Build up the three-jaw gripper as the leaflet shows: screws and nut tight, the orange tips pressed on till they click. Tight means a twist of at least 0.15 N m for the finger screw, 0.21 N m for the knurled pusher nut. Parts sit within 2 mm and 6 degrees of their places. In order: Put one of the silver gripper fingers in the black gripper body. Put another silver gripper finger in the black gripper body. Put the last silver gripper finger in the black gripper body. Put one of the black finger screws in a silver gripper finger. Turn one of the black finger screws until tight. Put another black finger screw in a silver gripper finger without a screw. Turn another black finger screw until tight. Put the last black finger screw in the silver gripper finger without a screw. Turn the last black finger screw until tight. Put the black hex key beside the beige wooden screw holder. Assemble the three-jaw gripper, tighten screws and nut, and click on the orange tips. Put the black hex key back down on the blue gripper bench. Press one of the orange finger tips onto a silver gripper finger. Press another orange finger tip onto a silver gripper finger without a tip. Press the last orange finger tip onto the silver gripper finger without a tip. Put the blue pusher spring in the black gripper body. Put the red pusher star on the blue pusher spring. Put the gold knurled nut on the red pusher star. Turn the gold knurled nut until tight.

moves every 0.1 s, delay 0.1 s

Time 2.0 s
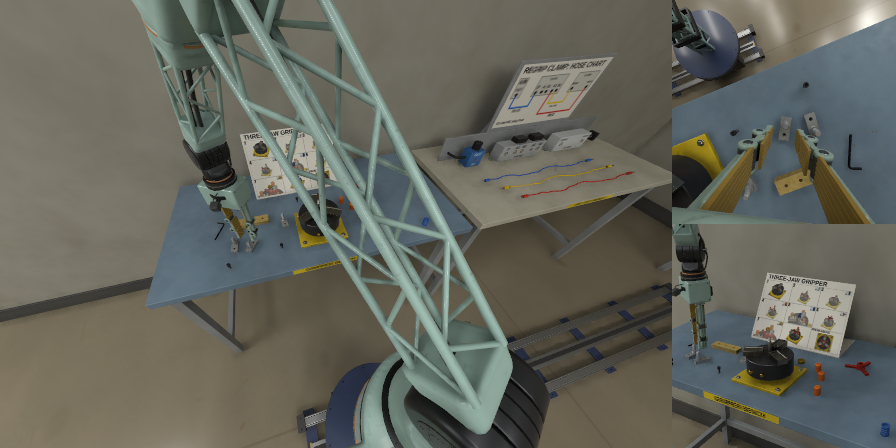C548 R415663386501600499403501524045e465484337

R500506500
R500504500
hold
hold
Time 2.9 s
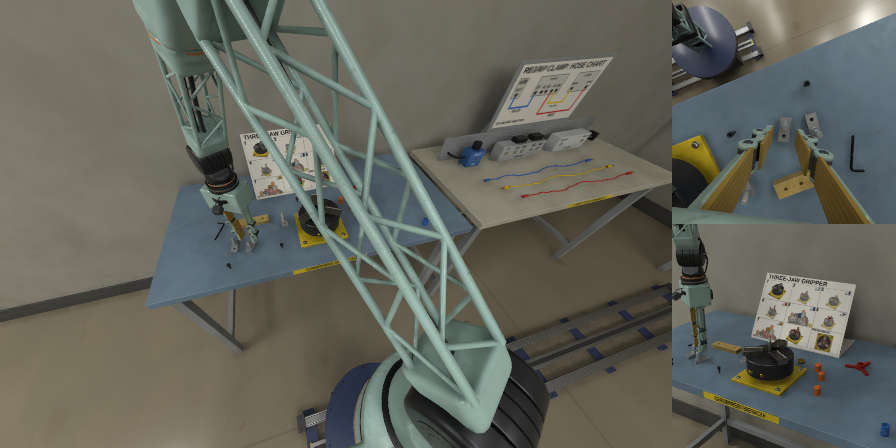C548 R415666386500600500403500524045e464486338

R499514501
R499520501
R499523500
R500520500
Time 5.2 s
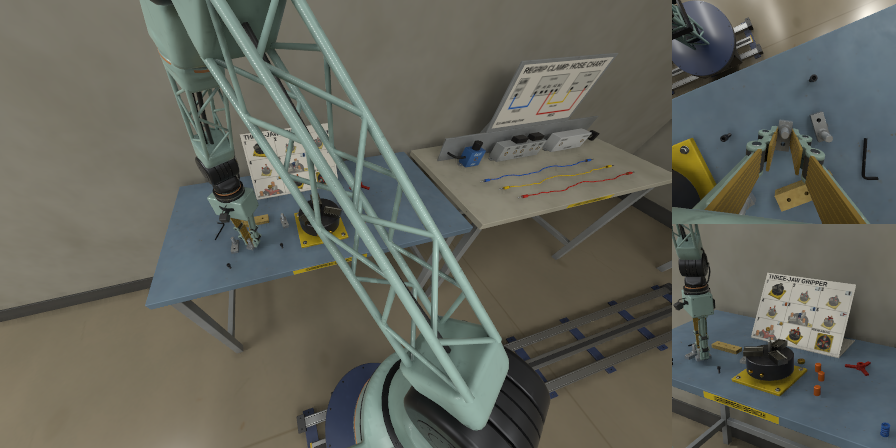C548 R417673387500600500403500525025e463490342

R537469512499510499500
R543468514499512499500
R547468515499513499500
R548469515499513498500
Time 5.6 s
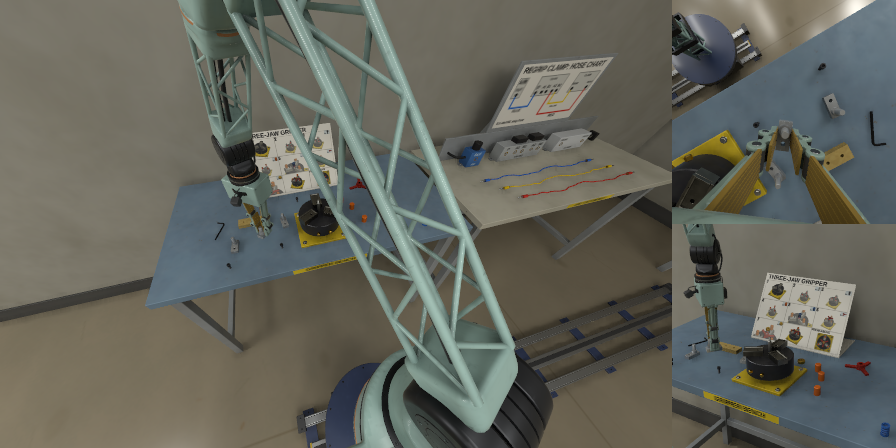C548 R432660392499600500408499539025e477479340

R550472516499514498500
R550475516500514498500
R548481516500512498500
R543488514499511497500
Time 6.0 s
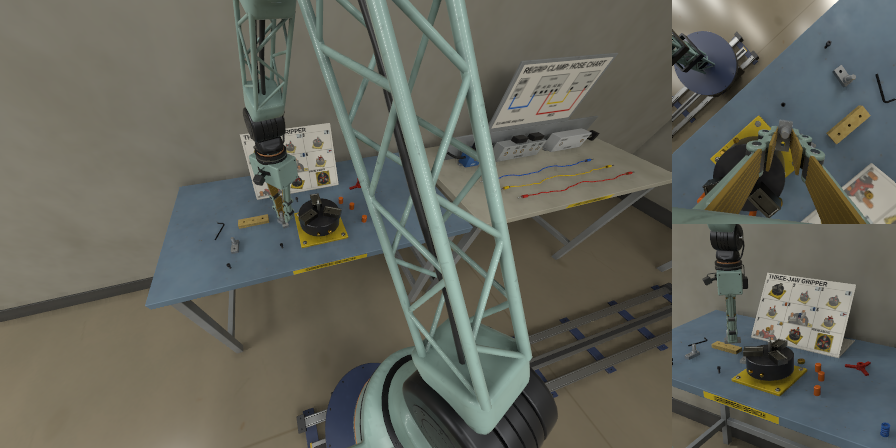C548 R456646400498600500419498559025e498468339

R536496512500509497500
R527502509500507498500
R517507506500504498500
R509509503500502498500
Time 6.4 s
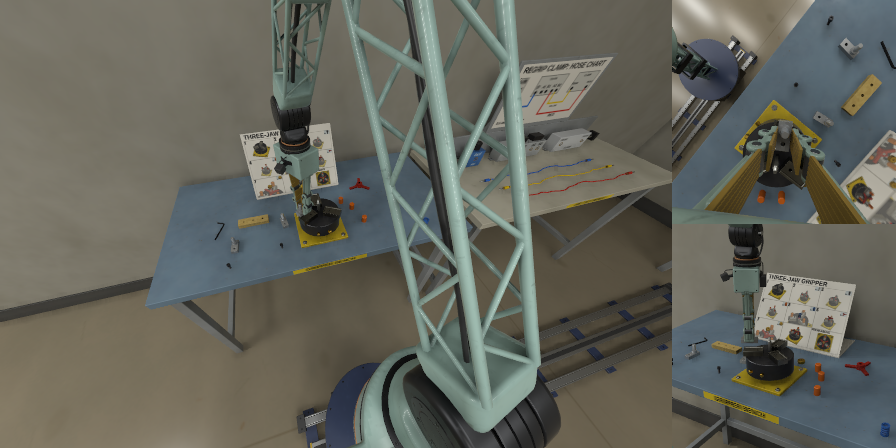C548 R470645404499600499427499568025e504467340

R503508501
R501506500
R499504500
R499502500
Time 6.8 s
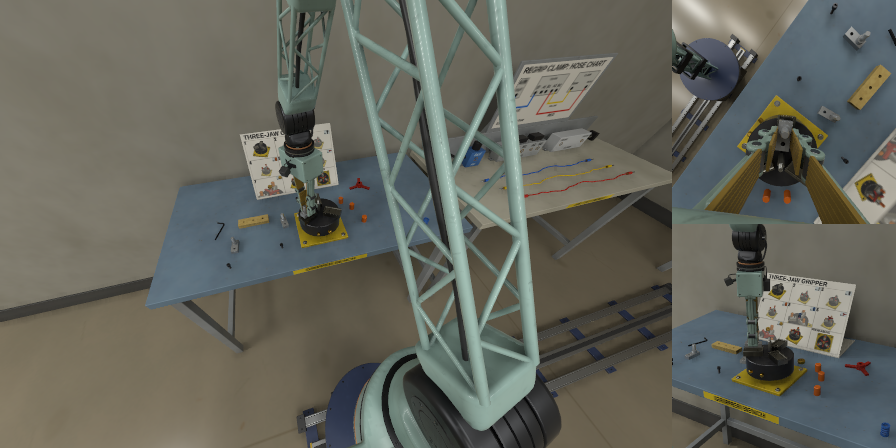C548 R472648405500600499428501570025e504469343

R500501500
hold
hold
R500499500
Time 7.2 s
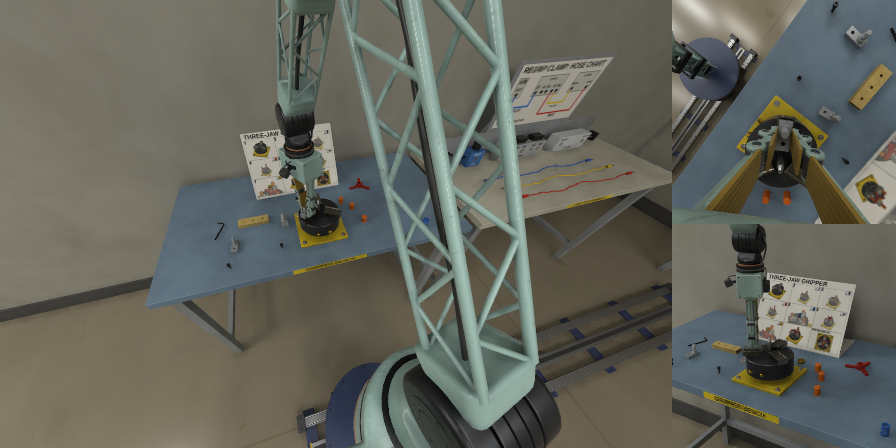C548 R472649405500600499428501570025e503469343

hold
R500501500
R499502500
R499503500
R499504500
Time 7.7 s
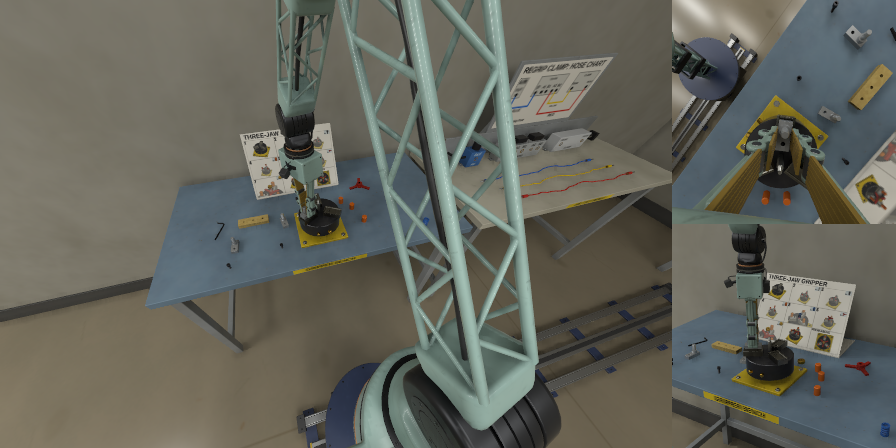C548 R472650405500600499428501570025e503469344

R500505500
R500505500
R500504500
R500503500
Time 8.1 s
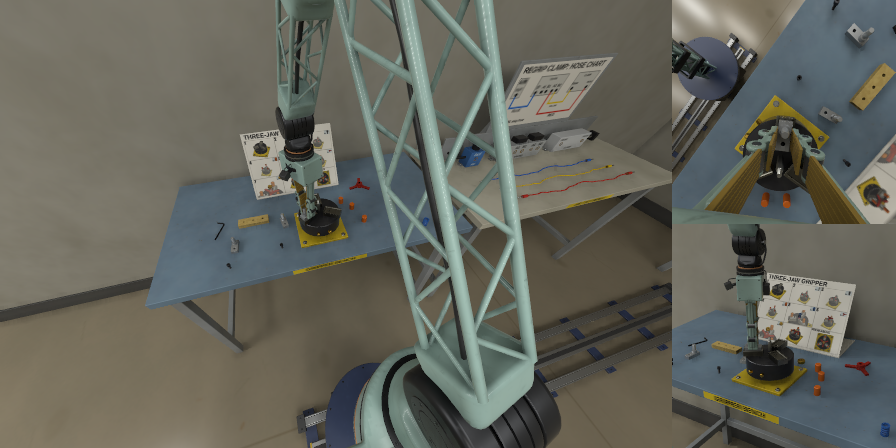C548 R472652405500600499428501570025e502470345

hold
hold
R500501500500500500514
R500501500500500500513
hold
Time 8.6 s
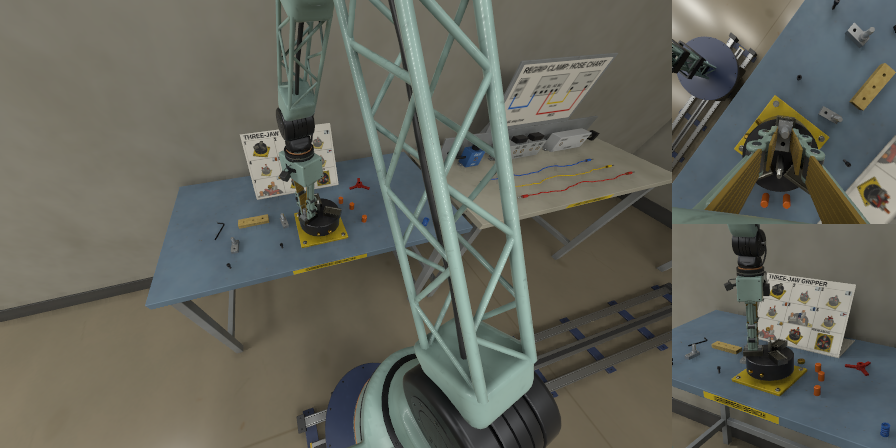C548 R472652405500600500428501570025e502471345

hold
hold
hold
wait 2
R500496500
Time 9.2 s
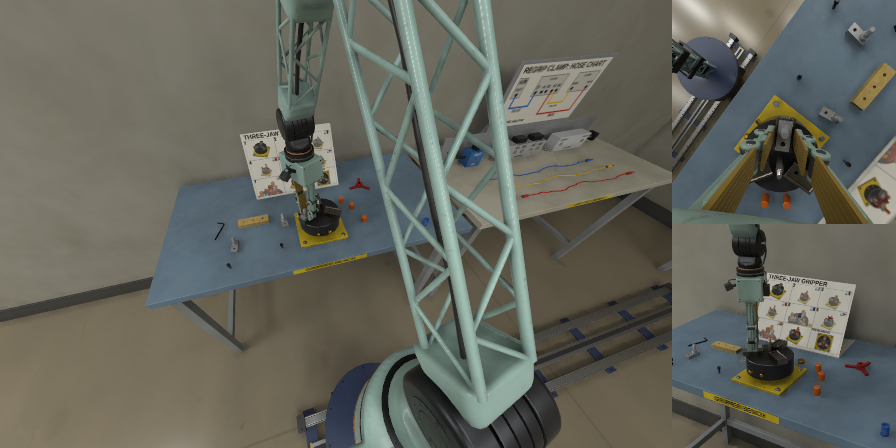C548 R472652405500600500428501570039e502471345

R500490500
R500482499500499500500
R499475499500498500506
R496468499500495500500
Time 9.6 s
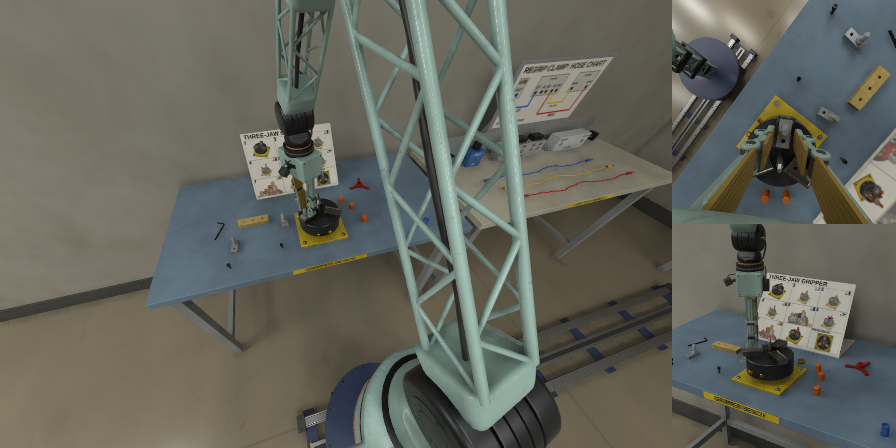C548 R472646405500600500428500569039e504468342

R491467498500492500500
R482474496500489500500
R472485493499486500500
R461499491499483500500
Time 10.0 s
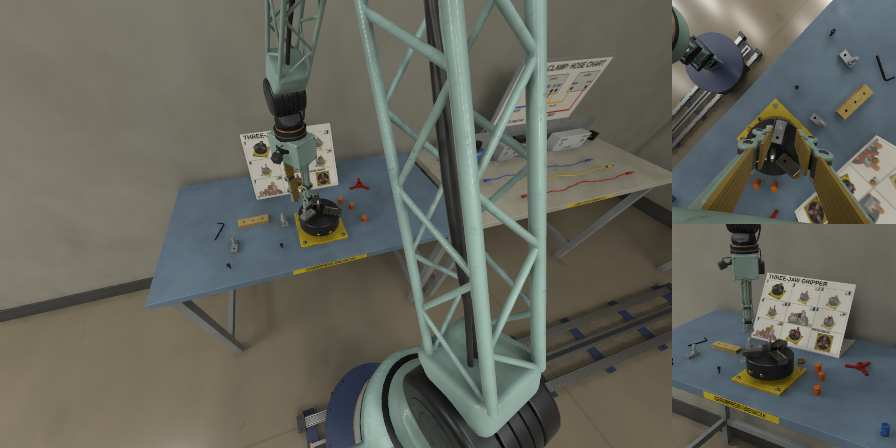C548 R466634403500600501419500558045e506462334

R452511488499481500500
R446519486500481500500
R444522486500482501500
R443523485500482501500
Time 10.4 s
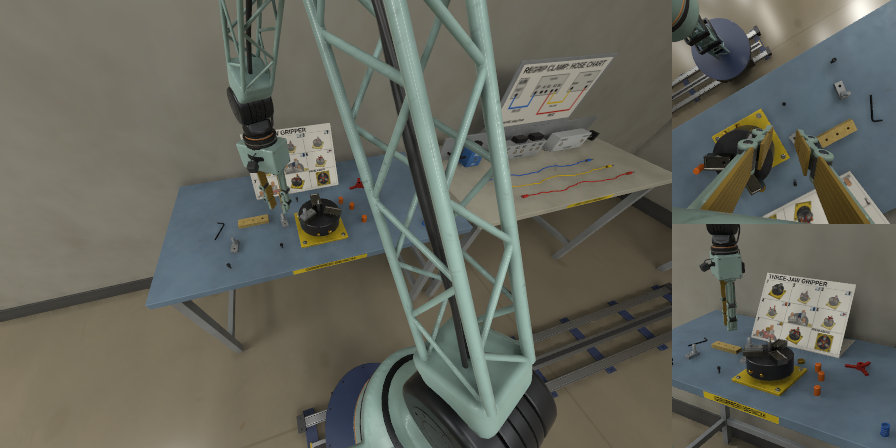C548 R445639398501600500406501533045e494466333

R443524486500481502500
R443524485500481502500
R444523486500482503500
R447522486500483503500
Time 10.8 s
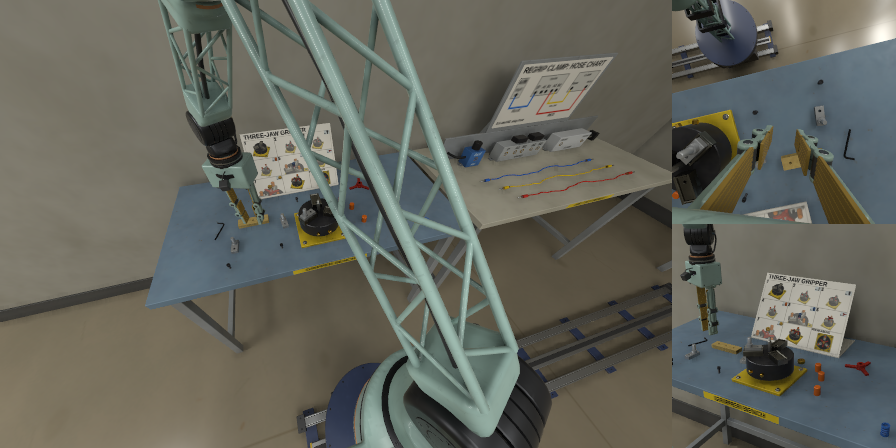C548 R420649391502600500400502505045e475476334

R453522487500484503500
R462521490500487502500
R472519493500491502500
R483517496500495503500
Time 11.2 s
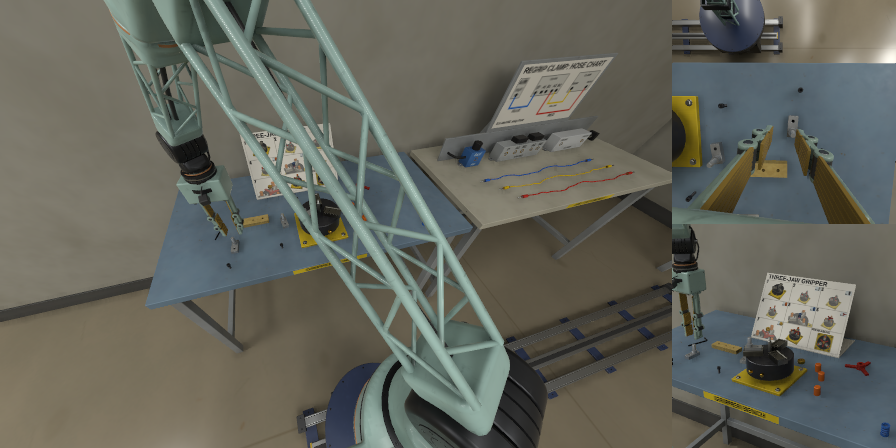C548 R401658386502600500401502483045e461486334

R491515498500497503500
R497512500
R499509500
R500506500
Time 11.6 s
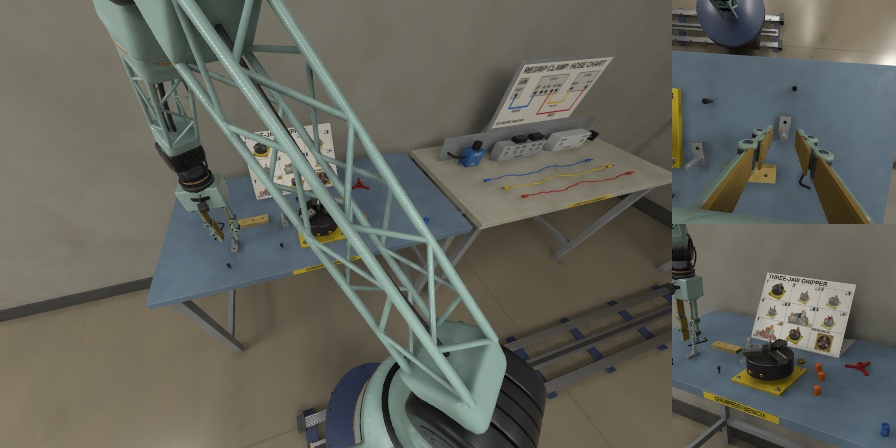C548 R397664385500600500402500479045e456491335

R500504500
hold
R501501500
hold
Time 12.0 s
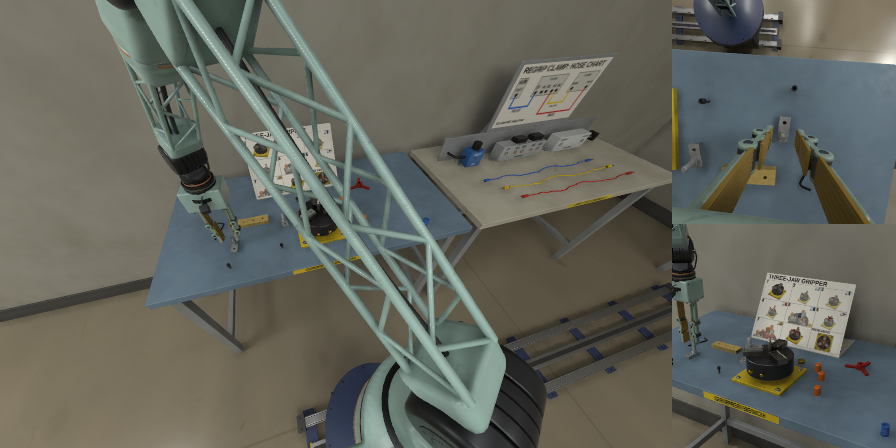C548 R397665385500600500402500480045e456491336

hold
R500503500
R500507500
R500515500
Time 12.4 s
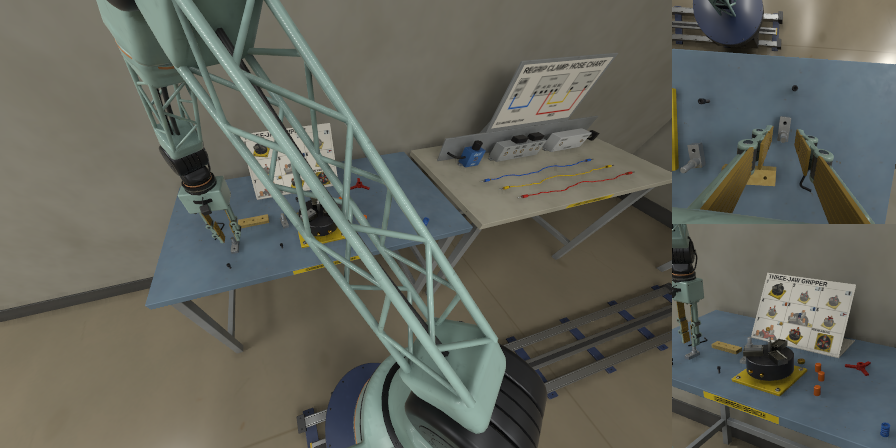C548 R397666385500600500402500480045e455491336

R500521499
R500523500
R500521500
R500514500
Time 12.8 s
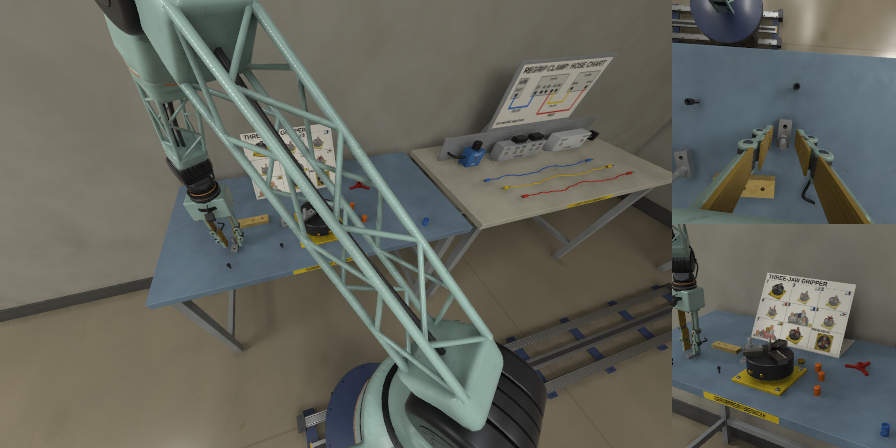C548 R397677385500600500402500480045e451498339

R500507500
hold
R500501500
hold
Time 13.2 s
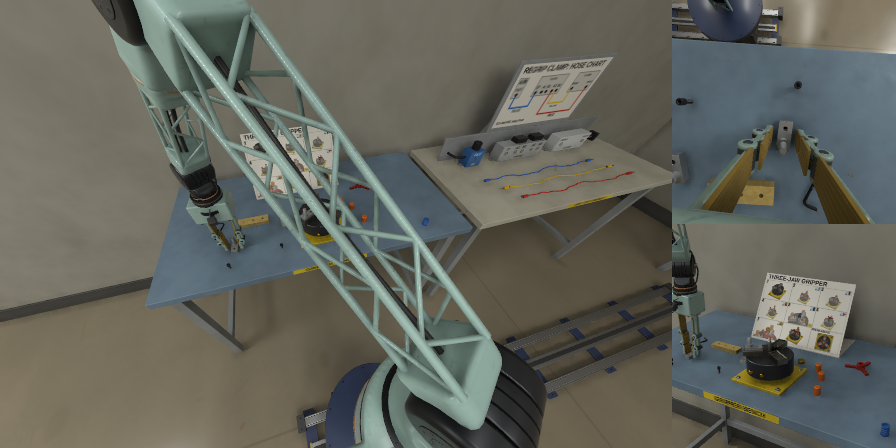C548 R397678385500600500402500480045e451499340

R500500500500500500460
R500500500500500500460
R500500500500500500460
R500500500500500500467
hold
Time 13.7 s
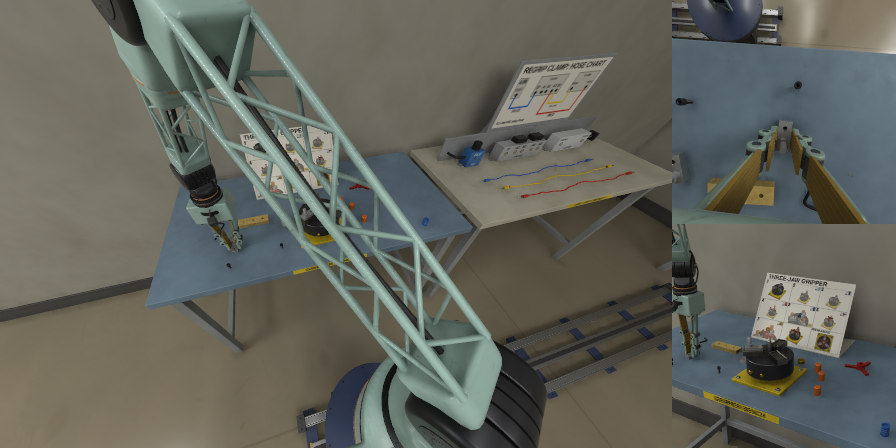C548 R397678385500600500402500480025e451499340

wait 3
R500497500
R501494501
R506489503
R512486506
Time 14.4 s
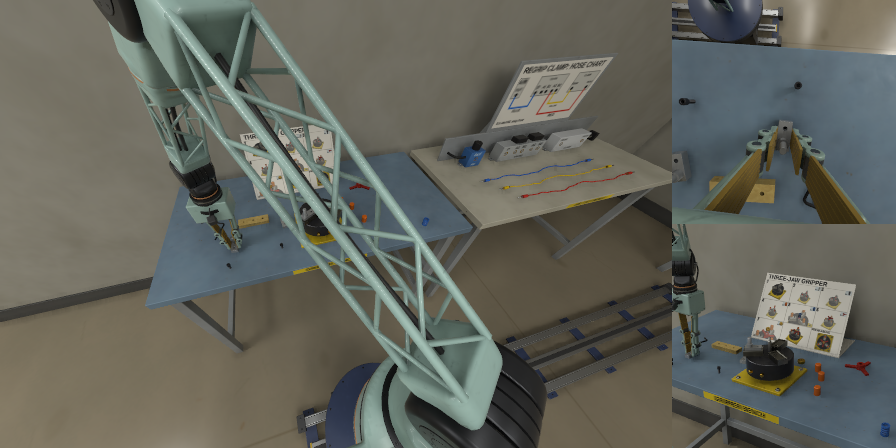C548 R398677386500600500402500480025e451498340

R520482511500499500500
R529480516
R539480520499499499500
R545480524
